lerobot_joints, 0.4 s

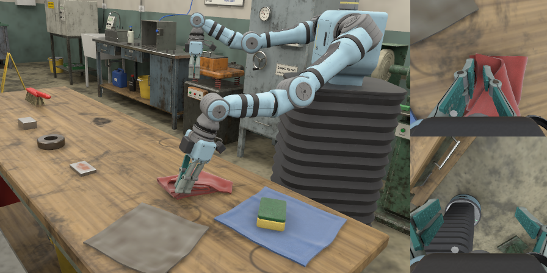R joints 70 0 45 0 -115 0, 553 -212 208, 0 0 -100, 0 -100 0, 120. L joints 46 29 40 24 -71 12, 534 466 33, 32 6 -95, 55 -83 13, 15. Torso joints 420. Camera 462 1321 484, 2 -94 -34, -100 -4 5
{"right_j1.pos": 69.7, "right_j2.pos": 0.0, "right_j3.pos": 45.4, "right_j4.pos": 0.0, "right_j5.pos": -115.1, "right_j6.pos": 0.0, "right_grip.pos": 100, "left_j1.pos": 45.7, "left_j2.pos": 29.1, "left_j3.pos": 40.0, "left_j4.pos": 23.9, "left_j5.pos": -71.0, "left_j6.pos": 12.1, "left_grip.pos": 12, "t1.pos": 419.9}

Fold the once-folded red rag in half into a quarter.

{"right_j1.pos": 69.7, "right_j2.pos": 0.0, "right_j3.pos": 45.2, "right_j4.pos": 0.0, "right_j5.pos": -115.0, "right_j6.pos": 0.0, "right_grip.pos": 100, "left_j1.pos": 44.3, "left_j2.pos": 30.9, "left_j3.pos": 40.2, "left_j4.pos": 31.6, "left_j5.pos": -69.4, "left_j6.pos": 9.0, "left_grip.pos": 5, "t1.pos": 419.9}
